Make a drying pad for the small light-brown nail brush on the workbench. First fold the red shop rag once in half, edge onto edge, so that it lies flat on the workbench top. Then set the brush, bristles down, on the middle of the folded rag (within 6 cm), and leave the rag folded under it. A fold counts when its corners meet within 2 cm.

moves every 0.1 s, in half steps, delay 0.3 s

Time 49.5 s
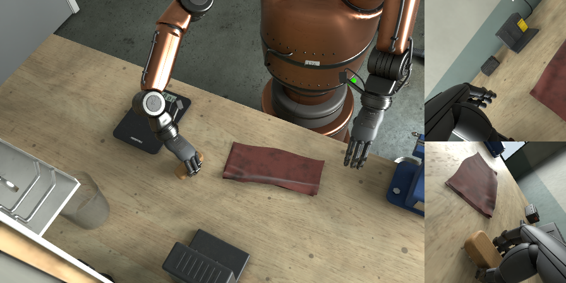C559 R459743377495599489575496434033t513516605i518561606m503561606r489561602e469673462 L564713369496600493537508593081t513508604i518414605m503413605r489413603e582602430

R500490500t501520495i499488498m500493499r501497499
R500480500t500518496r501496499
R501472502
R501470502t500519495
R500472500
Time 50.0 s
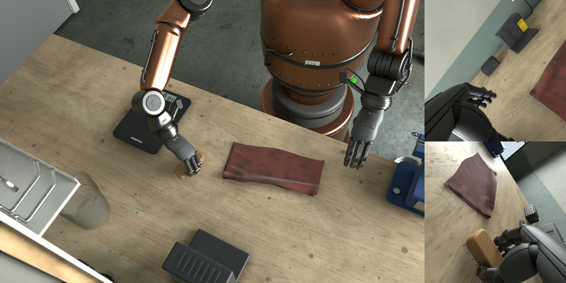C559 R458742377495599489575496434031t514518604i517562605m503561605r489561602e469672462 L564713369496600493537508593081t513508604i518414605m503413605r489413603e582602430

R501480502
R501490502
hold
hold
R502498499
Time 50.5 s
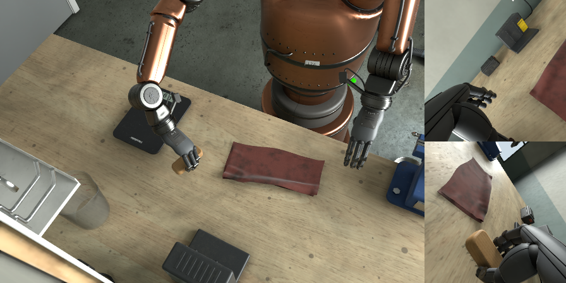C559 R458735377495599489575496434031t513517604i517561605m503561605r489560602e466666464 L564713369495600493537508593081t513508604i518414605m503413605r489413603e582602430

R513496498500508500500
R532494498500524500500t499519495i500488497
R555492500500534500500
R579490502500536500500
R593492500500536500500
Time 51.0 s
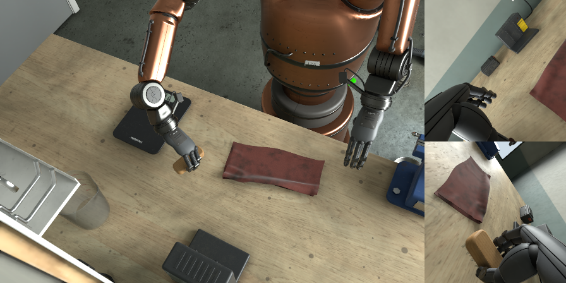C559 R460735377494599489571496430031t513517604i517561605m503561605r489560602e465665464 L564713369496600493537508593081t513508604i518414605m503413605r489413603e582602430

R595496499500536500500
R592500498500536500500
R590502499500536500500
R590502499500536500500
R590506499500538500500
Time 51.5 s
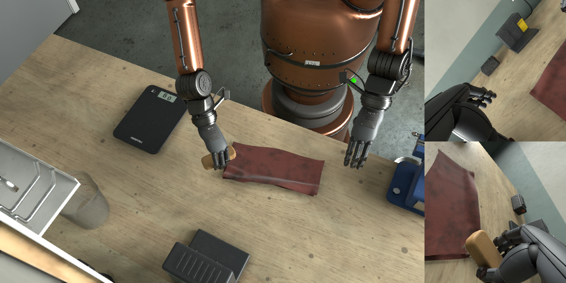C559 R483733376491599492544496410031t513517604i517561605m503561605r489560602e469644463 L564713369496600493537508593081t513508604i518414605m503413605r489413603e582602430

R586512499501538502500
R577516498501536502500
R563518496501536502500
R546520498501536502500
R529520500499536503500
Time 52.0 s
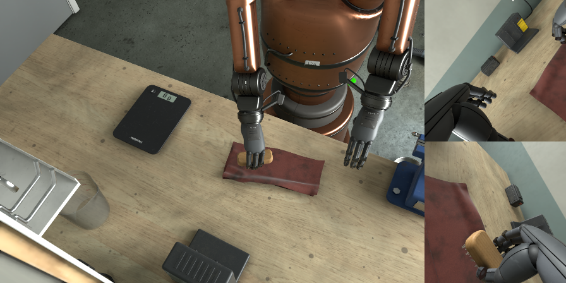C559 R507736376489599495510496401031t513517604i517561605m503561605r489560602e502631451 L564713369496600493537508593081t513508604i518414605m503413605r489413603e582602430

R513520500499536503500
R506514499500528500500
R504508498
hold
hold
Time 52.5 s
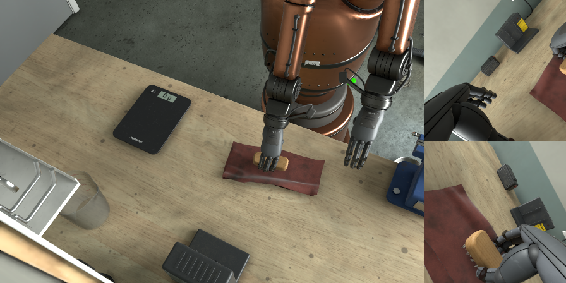C559 R516741376488599499479496402031t513517604i517561605m503561605r489560602e536636448 L564713369496600493537508593081t513508604i518414605m503413605r489413603e582602430

R501500502498500501500
Rt498519495i500489497m501495498r500497499
hold
hold
hold
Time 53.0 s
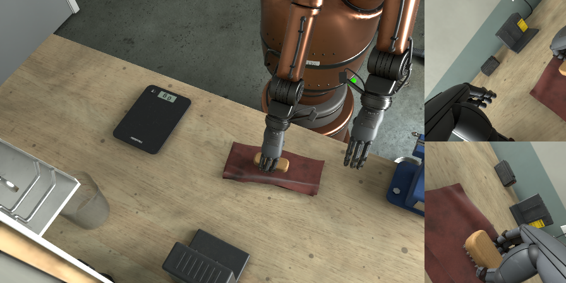C559 R517743376488599499473496404031t513517604i517561605m503561605r489560602e540639448 L564713369495600493537508593081t513508604i518414605m503413605r489413603e582602430

hold
R498498501
Rt501519495i500490498r500497499
hold
hold
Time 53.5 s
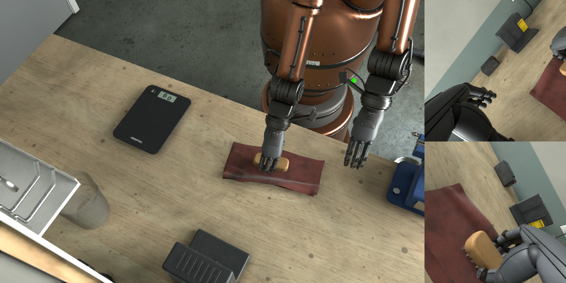C559 R517742376488599499473496404031t511517604i518560605m503561605r489561602e540639448 L564713369495600493537508593081t513508604i518414605m503413605r489413603e582602430

R501500502t500510498i500495499m500497499r500498500
Rt499500500i500499500m500499500r500500501
Rt500498500i500502500m500502500r500502500
Rt500496500i500504500m500504500r500504500
Rt501491500i500511500m500511500r500511499
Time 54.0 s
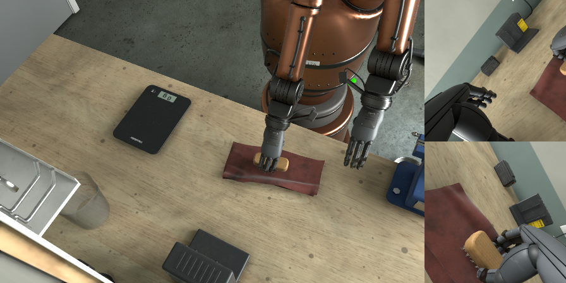C559 R517743376488599499473496404032t511516604i518560605m503561605r489561602e540639448 L564713369495600493537508593081t513508604i518414605m503413605r489413603e582602430

Rt501489500i500512500m500511500r500511500
Rt501492500i500509500
Rt501497500
hold
hold
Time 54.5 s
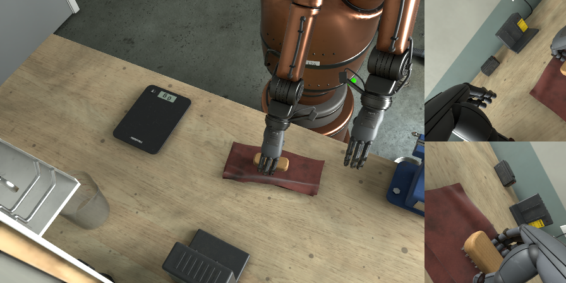C559 R517743376488599499473496404053t512506604i518572605m503572605r489572602e540639448 L564713369495600493537508593081t513508604i518414605m503413605r489413603e582602430

R498492501
R498478501
R495458507
R489440514
R476430525
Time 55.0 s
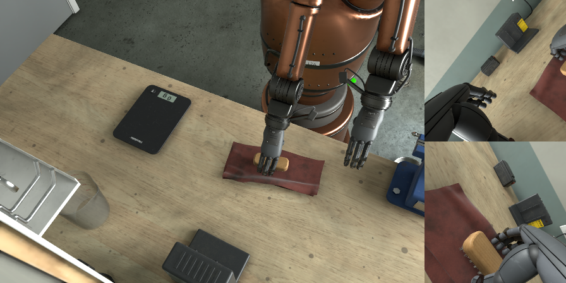C559 R516741376488599499473496404056t512505604i518574605m503573605r489574602e540638448 L564713369496600493537508593081t513508604i518414605m503413605r489413603e582602430

R464428535
R455432544502500499500
R447440552
R446450555
R451460550
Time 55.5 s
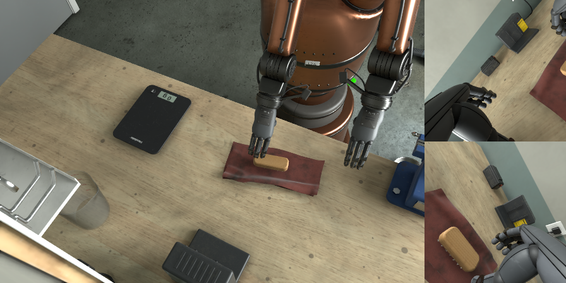C559 R510724382488599499473495404056t512505604i518574605m503574605r489574602e535623454 L564713369495600493537508593081t513508604i518414605m503413605r489413603e582602430

R460470541e450462531
R470480530e462474523
R480488518e480486514
Re495496507
hold
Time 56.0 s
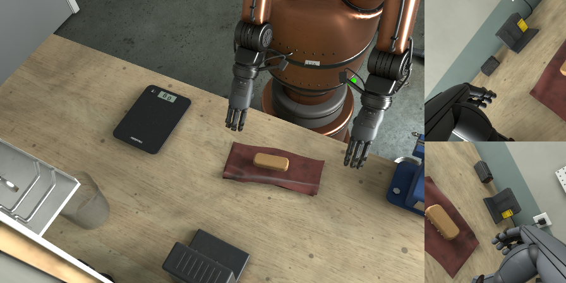C559 R497713395488599499473496404056t512505604i518574605m503574605r489574602e520607463 L564713369495600493537508593081t513508604i518414605m503413605r489413603e582602430

hold
hold
hold
hold
hold
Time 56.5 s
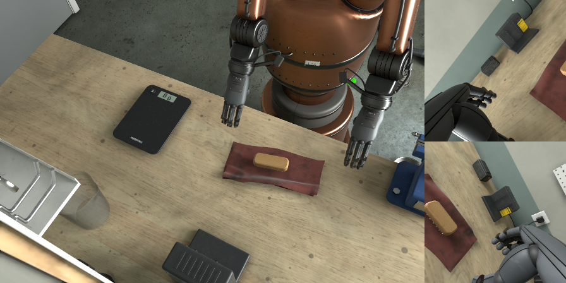C559 R495712396488599499473496404056t512505604i518574605m503574605r489574602e517605465 L564713369495600493537508593081t513508604i518414605m503413605r489413603e582602430

hold
hold
hold
hold
hold
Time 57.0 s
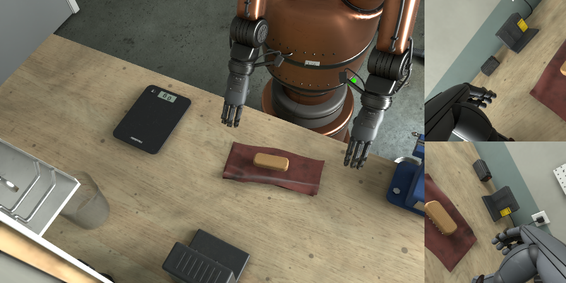C559 R495712396488599499473496404056t512505604i518574605m503574605r489574602e517605465 L564713369496600493537508593081t513508604i518414605m503413605r489413603e582602430

hold
hold
hold
hold
hold
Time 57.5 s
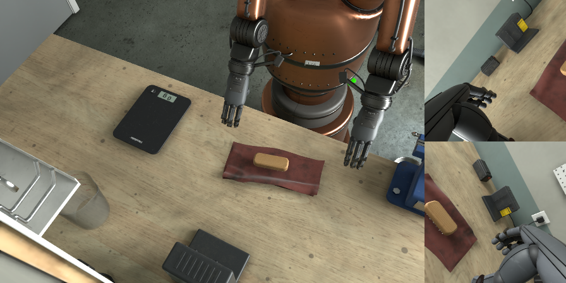C559 R495712396488599499473496404056t512505604i518574605m503574605r489574602e517605465 L564713369496600493537508593081t513508604i518414605m503413605r489413603e582602430

hold
hold
hold
hold
hold
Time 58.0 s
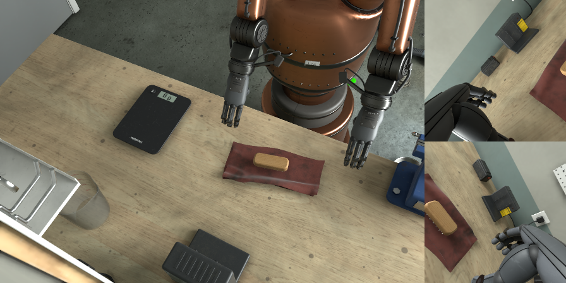C559 R495712396488599499473496404056t512505604i518574605m503574605r489574602e517605465 L564713369496600493537508593081t513508604i518414605m503413605r489413603e582602430

done
